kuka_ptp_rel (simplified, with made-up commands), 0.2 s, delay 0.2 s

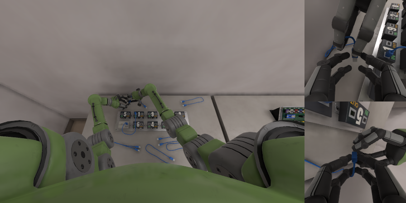R joints -26 15 27 44 64 -74 -69, 543 193 105, 10 72 -69, -26 69 68, 6, tips 19 -12 145, 18 10 146, -18 5 145, -18 -4 145. L joints 27 -11 49 45 79 -105 23, 517 216 84, 31 -65 -69, -92 -38 -5, 24, tips 19 19 146, 18 -21 146, -18 -16 146, -18 16 146. Torso joints 817. Base. Head 0 60. Camera 100 2 847, 49 0 -87, 0 -100 0

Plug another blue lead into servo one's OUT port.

R: PTP_REL {A1 0.15, A2 -0.31, A3 0.48, A4 0.52, A5 -0.12, A6 -1.19, A7 -0.62}
R: GRIP(0.0)
L: PTP_REL {A1 1.67, A2 -2.49, A3 2.68, A4 3.62, A5 0.39, A6 -4.04, A7 3.44}
L: GRIP(26.8)
SET_torso({t1 -2.1})
